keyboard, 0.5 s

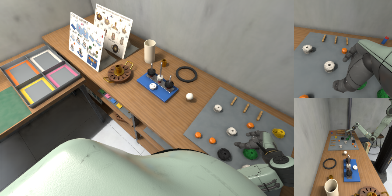R 480 680 218, -22 90 36, 85 0 52, 46, tips 20 11 149, 20 101 150, 8 53 89, -13 49 79. Base. Camera 767, 0 82 57, 100 0 0

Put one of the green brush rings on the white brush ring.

> d64 f5 s73 q7
